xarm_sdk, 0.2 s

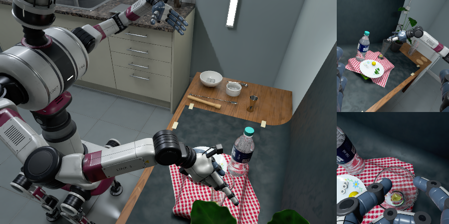R 852 -146 250, 67 34 -67, 45 -89 0, 28, tips 0 -10 145, 23 104 128, 0 36 147, -23 -22 97. L 483 358 484, 60 -78 -19, -71 -63 31, 126, tips 0 76 145, 23 -74 147, 0 -74 147, -23 -74 147. Camera 842 -612 900, -26 70 -67, 94 35 1
right.set_servo_cartesian([851.6, -146.2, 250.1, 179.9, -48.2, 27.0])
right.set_gripper_position(190)
right.move_thumb(0.0, -10.2, 144.8)
right.move_index(23.0, 104.1, 127.8)
right.move_middle(0.0, 35.7, 146.7)
right.move_ring(-23.0, -21.6, 97.2)
left.set_servo_cartesian([482.9, 357.5, 483.8, 120.8, -68.8, 8.7])
left.set_gripper_position(850)
left.move_thumb(0.0, 75.8, 144.9)
left.move_index(23.0, -74.1, 146.5)
left.move_middle(0.0, -74.1, 146.5)
left.move_ring(-23.0, -74.1, 146.5)

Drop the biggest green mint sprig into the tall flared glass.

right.set_servo_cartesian([851.6, -146.0, 250.1, 179.9, -48.2, 27.1])
right.set_gripper_position(189)
right.move_thumb(0.0, -10.2, 144.9)
right.move_index(23.0, 105.7, 126.0)
right.move_middle(0.0, 36.4, 146.7)
right.move_ring(-23.0, -21.5, 97.2)
